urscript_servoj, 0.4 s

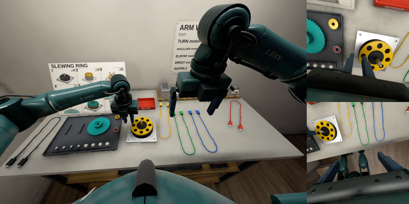R joints 94 39 -66 124 -71 110 -92, 327 -133 255, 0 0 -100, 0 -100 0, 110. L joints 78 31 -83 101 -100 93 -116, 446 98 76, 0 0 -100, -9 -100 0, 23. Torso joints 412. Base. Camera 113 -5 488, 75 -4 -66, -6 -100 0
servoj([1.6492, 0.6876, -1.1515, 2.1594, -1.2448, 1.9195, -1.5989]) # right
rq_move(0) # right
servoj([1.3629, 0.5394, -1.4472, 1.7640, -1.7472, 1.6177, -2.0227]) # left
rq_move(202) # left
set_torso([0.412])
set_base([0.000, 0.000, 0.0000])

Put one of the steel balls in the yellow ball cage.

servoj([1.3718, 0.6389, -1.4178, 1.8122, -1.7226, 1.6383, -1.9058]) # left
set_base([0.000, 0.000, 0.0001])
